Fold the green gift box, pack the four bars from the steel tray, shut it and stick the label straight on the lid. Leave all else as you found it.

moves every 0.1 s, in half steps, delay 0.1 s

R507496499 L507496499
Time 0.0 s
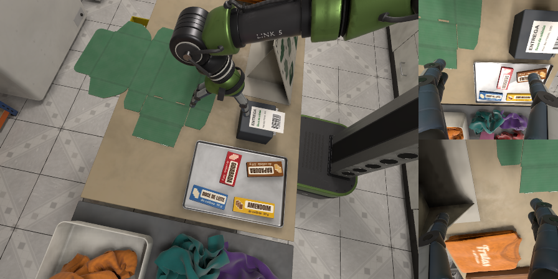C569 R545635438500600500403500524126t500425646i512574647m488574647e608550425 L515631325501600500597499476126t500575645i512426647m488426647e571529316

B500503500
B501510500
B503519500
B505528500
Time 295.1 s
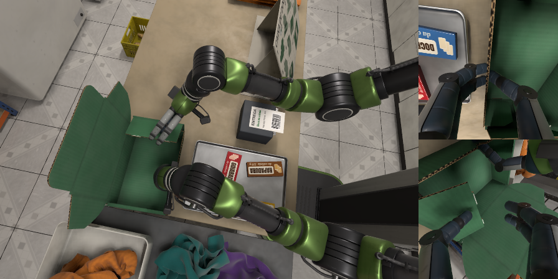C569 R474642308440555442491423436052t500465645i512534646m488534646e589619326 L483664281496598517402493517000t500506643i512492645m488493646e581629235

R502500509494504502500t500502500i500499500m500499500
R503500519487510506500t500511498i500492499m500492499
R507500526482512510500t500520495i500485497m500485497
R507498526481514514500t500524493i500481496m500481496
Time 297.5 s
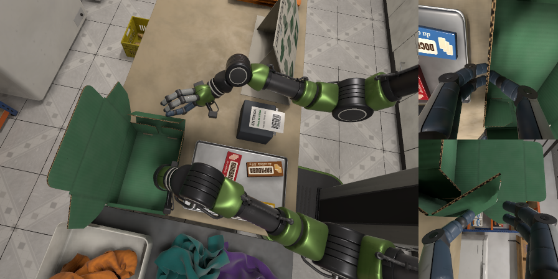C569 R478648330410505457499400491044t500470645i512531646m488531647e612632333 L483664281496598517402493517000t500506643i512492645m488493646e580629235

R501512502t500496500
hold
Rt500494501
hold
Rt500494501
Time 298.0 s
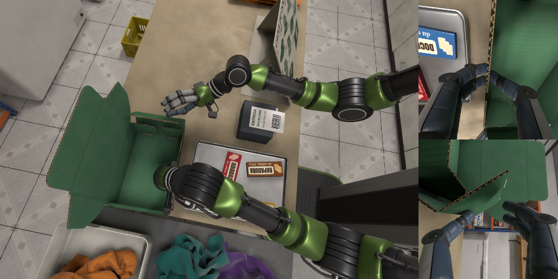C569 R478650331410506458498401490044t500470645i512531646m488531647e612632333 L483664281496598517402493517000t500506643i512492645m488493646e580628235

R499504496502500499500t500493501
R499504493509498498500
R498504491517496496500t500493501
R499504490524494495500t500493501
R498504489526494493500
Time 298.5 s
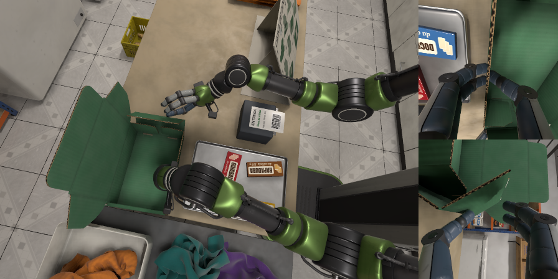C569 R478650331410508457498401485045t500469645i512531646m488531647e612632333 L483664281496598517402493517000t500506643i512492645m488493646e580628235

R498502489526494493500
R498502489526492493500
R499502493526492493500
R499500496525490492500
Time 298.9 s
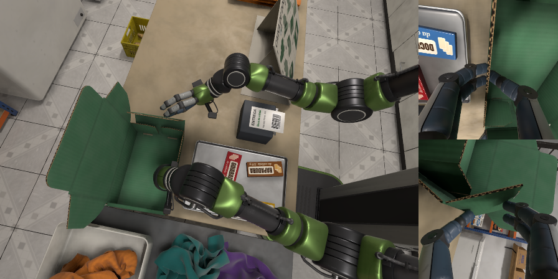C569 R478650329412518456495405469046t500468645i512531646m488531647e610632332 L483664281496598517402493517000t500506643i512492645m488493646e580628235

R500498500526490491500t500494501
R498496501526490491500
R498496501
Rt500499500
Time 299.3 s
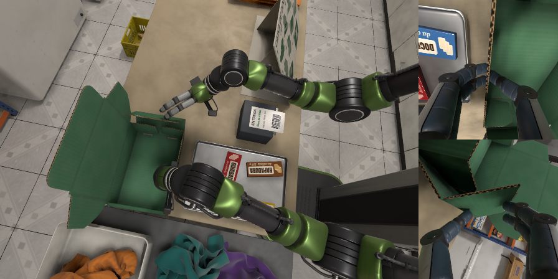C569 R478650329416530455493411454050t500464646i512531646m488531647e607630332 L483664281496598517402493517000t500506643i512492645m488493646e580629235

Rt500504499
R500498500502500499500t500505499
hold
hold
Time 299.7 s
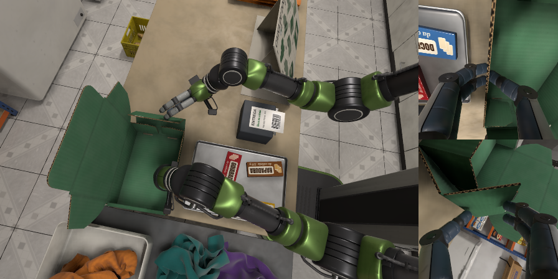C569 R478650330417532455493413451049t500465646i512531646m488531647e606630332 L483664281496598517402493517000t500506643i512492645m488493646e581629235

hold
R501512504500498500500t500496500i500505500m500505500
R501524510497498500500t500488500i500516500m500513500
R499526511497498500500t500482500i500524499m500518500
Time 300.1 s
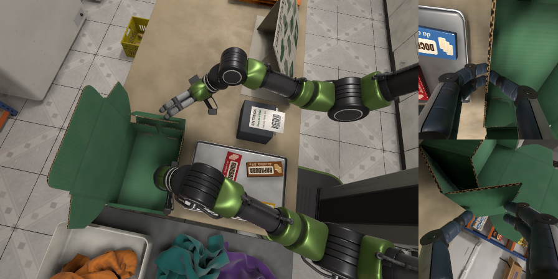C569 R478651330417533454493413451052t500465645i512534647m488533647e606630332 L483664281496598517402493517000t500506643i512492645m488493646e581629235

R499520508496498498500i500522499
R498514501487498500500i500516498
R499512496477500504500
R499512490470500505500i500503499
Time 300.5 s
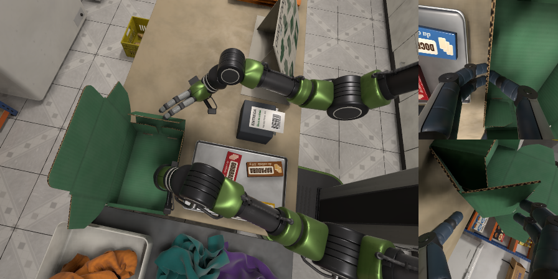C569 R478654331418530452493411456087t500449645i512558645m488549647e606630333 L483664281496598517402493517000t500506643i512492645m488493646e581629235

R499510490470500505500i500499500
R499508493479500503500i500496501
Ri500494501
R499500498i500493502
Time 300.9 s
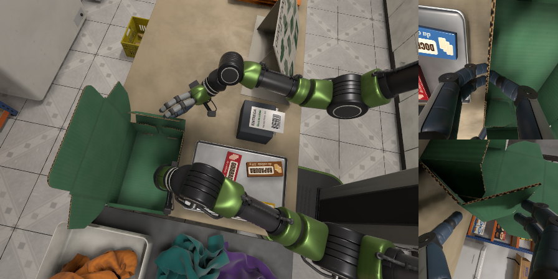C569 R477656330417520448495404471088t500449645i512559645m488550647e607630334 L483664281496598517402493517000t500506643i512492645m488493646e581629235

Ri500493501
Ri500493501
Ri500493501
Ri500493501
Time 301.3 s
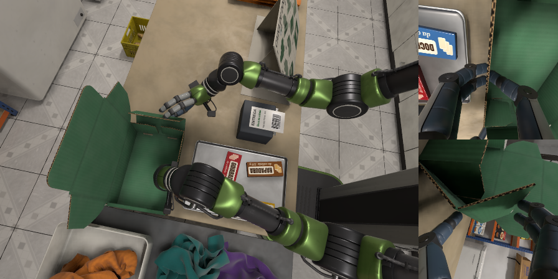C569 R477655330417519448496404472086t500449645i512553646m488550647e607630334 L483664281496598517402493517000t500506643i512492645m488493646e581629235

R500500497
Ri500495500
Ri500495500
Ri500496500
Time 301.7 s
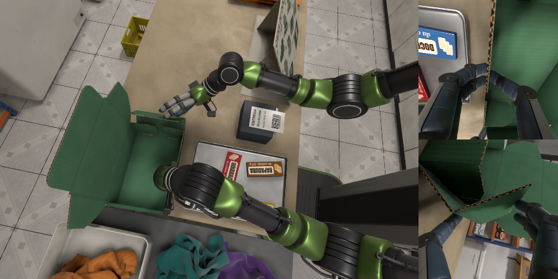C569 R477655330417519448496404471084t500449645i512550647m488550647e607630334 L483664281496598517402493517000t500506643i512492645m488493646e581629235

hold
hold
R500502500t500509500i500499500m500492500
Rt500512500i500500499m500488500
R500502497t500512500i500501500m500488500
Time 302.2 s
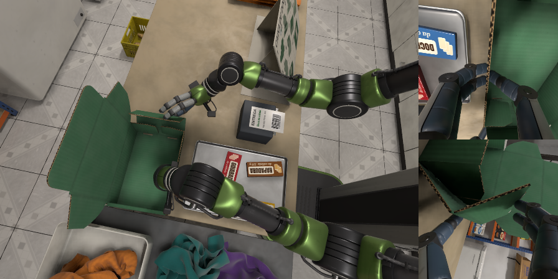C569 R477656330417520448495404471078t500453645i512550647m488546647e607630334 L483664281496598517402493517000t500506643i512492645m488493646e581629235

R500502497t500503500i500494500m500499500
R502500496t500510499i500482500m500495499
R502500496t500520496i500473498m500488498
Rt500524495i500472498m500485498
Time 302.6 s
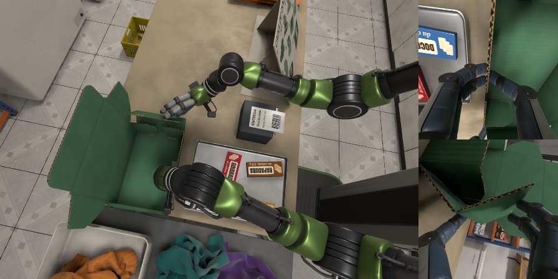C569 R478656329417520448496404471070t500457645i512552646m488537646e607630334 L483664281496598517402493517000t500506643i512492645m488493646e581629235

R499502496t500527494i500467496m500485497
R499500496i500465496m500489498
Ri500463496
Ri500463495m500497500
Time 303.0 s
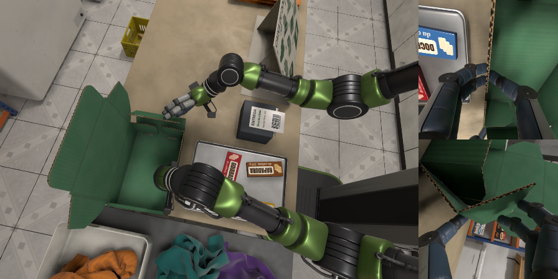C569 R477656329417520448496404471060t500460644i512553647m488521643e607630334 L483664281496598517402493517000t500506643i512492645m488493646e581629235

hold
hold
R498496491507496496500
R495492485518492493500
R494488478523490490500
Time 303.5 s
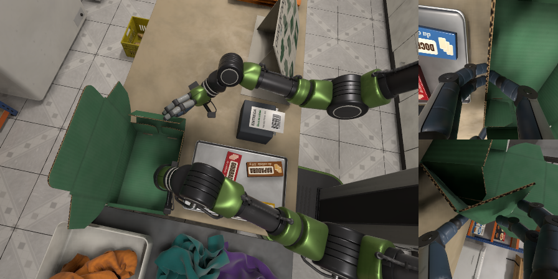C569 R477656329418522447495405468059t500461644i512554647m488519643e607630334 L483664281496598517402493517000t500506643i512492645m488493646e581629235

R496488477525490492500
R496488477525492492500
R496492480522492492500
R496494480522492492500t500519496i500481497m500493499
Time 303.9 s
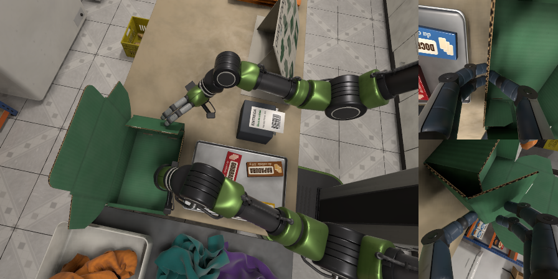C569 R477654325422534447493412453027t500479641i512526644m488519643e604628332 L483664281496598517402493517000t500506643i512492645m488493646e581629235

R494496481521492490500t500507500i500495501m500495500
R494496481521492490500t500497503i500504503m500502502
R494498481521492490500t500478506i500517504m500517503
R496498483520492493500t500475505i500523504m500520503
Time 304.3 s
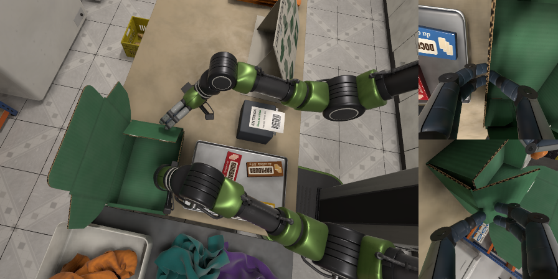C569 R476654322427545449491419442015t500486641i512519644m488517644e600627331 L483664281496598517402493517000t500506643i512492645m488493646e581629235

R497502481521494490500t500476504i500521502
R497500484521494490500t500491501i500515501
R496500483521494490500t500499500i500508500
R497500484519494491500i500503500m500501500
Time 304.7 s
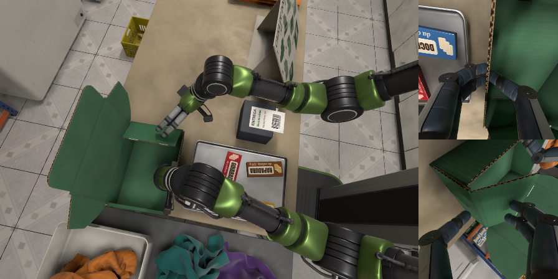C569 R476654319432556452489428431059t500463646i512543647m488534647e597624328 L483664281496598517402493517000t500506643i512492645m488493646e581629235

R497502484519494491500i500499499
R496502483522492489500i500497499
R496504483525492486500i500495499
R497506484525492483500i500495500
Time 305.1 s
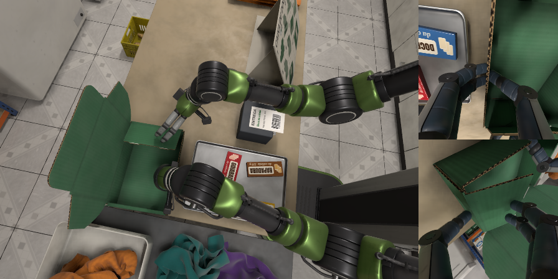C569 R475654316438565457489438422057t500464645i512542646m488535647e593622326 L483664281496598517402493517000t500506643i512492645m488493646e581629235

R497506484525492483500i500494500
R498508486524494485500i500494500
R497510487524494488500i500494500
R498510489522496489500t500503500i500495500
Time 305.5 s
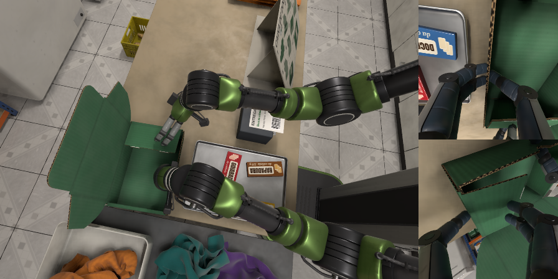C569 R475655315446577465487452413057t500462645i512538646m488535647e588618322 L483664281496598517402493517000t500506643i512492645m488493646e581629235

R499512490521496490500i500495500
Rt500504500
Ri500496500
Rt500505500
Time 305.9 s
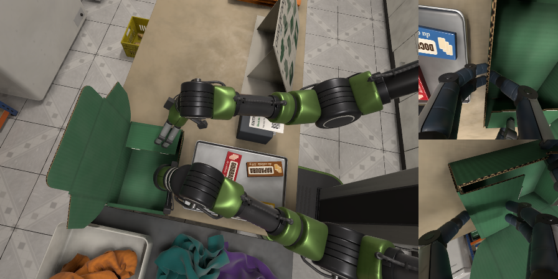C569 R474656314451583473487462408056t500462645i512535647m488535647e584615319 L483664281496598517402493517000t500506643i512492645m488493646e581629235

hold
R502506496499500498500t500506500
R502506496500500497500
R502510496506498495500t500506500
R500516494513498494500t500506500
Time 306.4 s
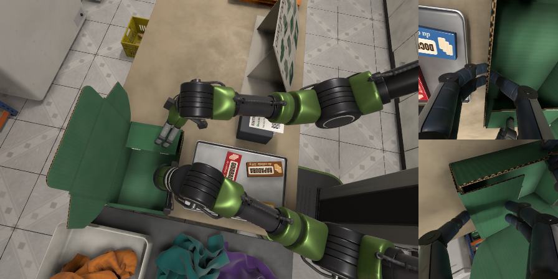C569 R474656314451583474486463408055t500463646i512535647m488535647e584614319 L483664281496598517402493517000t500506643i512492645m488493646e581629235

R502520496518498493500
R502520496519498491500
R502522496516498491500
R499522496512498495500
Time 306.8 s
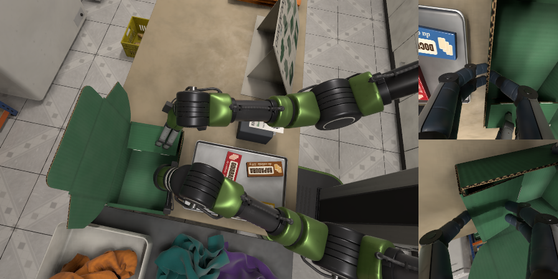C569 R474659314455587482486473405053t500465646i512534647m488535647e582612317 L483664281496598517402493517000t500506643i512492645m488493646e581629235

R500524497509500495500t500504499
R502524496507500496500
R503524497i500499500
R503524497
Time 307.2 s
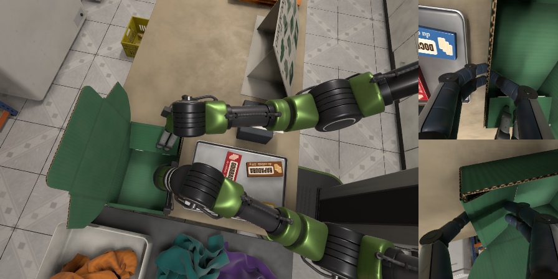C569 R474662314458590488486480403051t500466645i512533646m488535647e581610315 L483664281496598517402493517000t500506643i512492645m488493646e581629235

R503524497t500502500i500499500
R503522497i500500499
Ri500501500
R502510499t500502500
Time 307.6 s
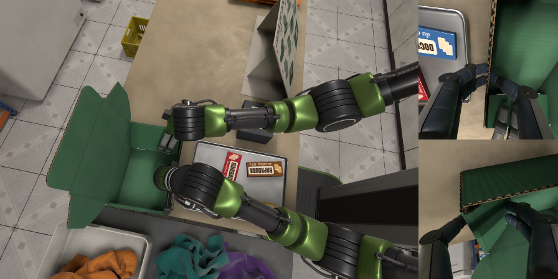C569 R475665314458590489486481403051t500466645i512534646m488535647e581610315 L483664281496598517402493517000t500506643i512492645m488493646e581629235

Rt500501500
Ri500499500
hold
Ri500500501m500496500
R501506502t500501500m500495500
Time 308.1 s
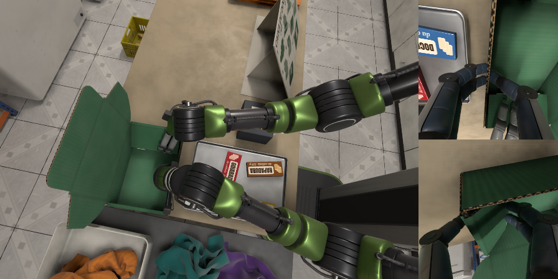C569 R475666314458590488486481403053t500465645i512535646m488535647e581610315 L483664281496598517402493517000t500506643i512492645m488493646e581629235

R500506503t500500501m500495500
Ri500499500m500495500
R500504503m500495500
R501504504t500506498i500495499m500496499
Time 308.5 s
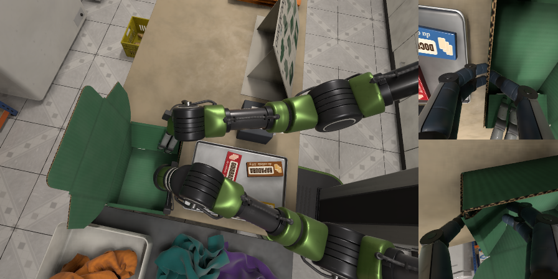C569 R475666314458590488486481403051t500465646i512536647m488530647e581610315 L483664281496598517402493517000t500506643i512492645m488493646e581629235

R501504504t500507498m500496499
R501504504t500507499i500495500m500495499
R501502504i500495499m500495499
R500502503t500505499i500494499m500493498
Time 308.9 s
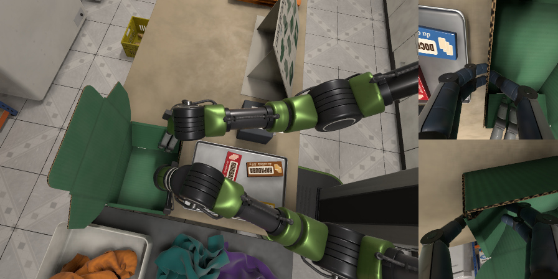C569 R475667315458590488486481403046t500469645i512534647m488528647e581610315 L483664281496598517402493517000t500506643i512492645m488493646e581629235

R500504503t500506499i500493499m500492499
R500504503t500507499i500493499m500492499
Rt500508499i500493499
R500502503t500509498i500493499m500492498
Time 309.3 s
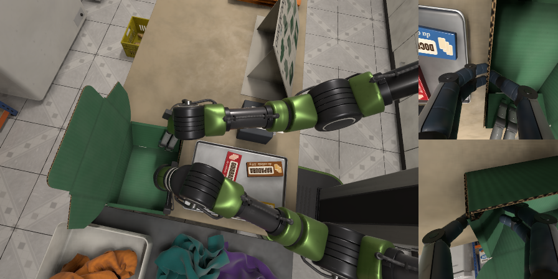C569 R475667315458590488486481403039t500472645i512530646m488525646e581610316 L483664281496598517402493517000t500506643i512492645m488493646e581629235

Rt500510498i500493499m500491498
R500502503t500510498i500493499m500490498
Rt500511498i500494499m500490498
Rt500512497i500494499m500490497
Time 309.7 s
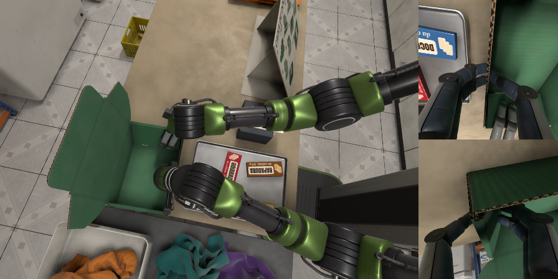C569 R475667316458590488486481403030t500475644i512524645m488521646e581610316 L483664281496598517402493517000t500506643i512492645m488493646e581629235

R500502500t500512497i500494499m500490497
Rt500513496i500494499m500489497
Rt500514496i500494499m500489497
R500502497t500514496i500495499m500489497
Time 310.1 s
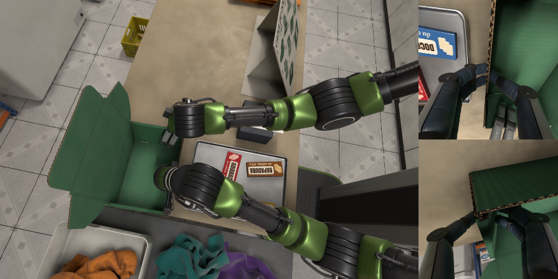C569 R475668317458590489486481403022t500479644i512519645m488516645e581611316 L483664281496598517402493517000t500506643i512492645m488493646e581629235

Rt500515496i500493498m500490497
R500502497t500515495i500493498m500489496
Rt500516495m500488496
Rt500516494i500493497m500487495
Rt500517494i500492497
